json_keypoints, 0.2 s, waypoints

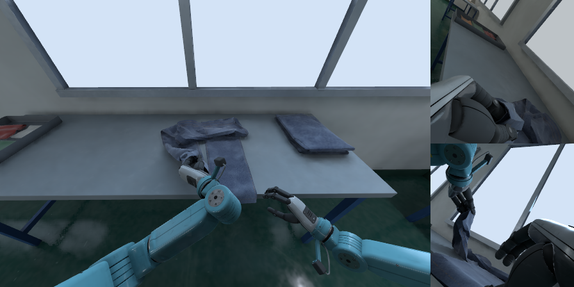R 419 -190 52, 53 65 -55, 49 30 82, 41, tips 15 19 124, 21 75 126, 4 75 126. L 529 68 165, 96 -10 -24, -6 -98 17, 0, tips 16 -39 125, 21 -52 126, 6 -48 126. Base. Head 0 40. Camera 167 1 537, 77 0 -64, 0 -100 0
{"right": {"points": [356.3, -267.3, 118.6, 404.4, -198.9, 27.3, 434.3, -180.5, 77.3], "thumb": [14.6, 18.9, 124.3], "index": [21.4, 74.7, 125.9], "middle": [4.2, 75.3, 125.7]}, "left": {"points": [413.1, 79.7, 194.8, 528.2, 57.7, 167.1, 529.5, 77.4, 163.8], "thumb": [16.3, -39.1, 125.3], "index": [21.4, -52.2, 126.2], "middle": [5.7, -48.2, 126.1]}, "base": [0.0, 0.0, 0.000], "head": [0.000, 0.699]}

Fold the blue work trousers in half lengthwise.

{"right": {"points": [356.4, -251.3, 118.7, 404.5, -182.9, 27.4, 434.2, -164.5, 77.2], "thumb": [14.8, 19.4, 124.4], "index": [21.4, 74.8, 125.9]}, "left": {"points": [412.9, 79.3, 194.8, 528.0, 57.3, 167.2, 529.2, 77.0, 163.9], "thumb": [19.0, -71.4, 109.8], "index": [18.3, -30.4, 115.2], "middle": [4.8, -37.0, 119.4]}, "base": [0.0, -14.4, 0.000]}
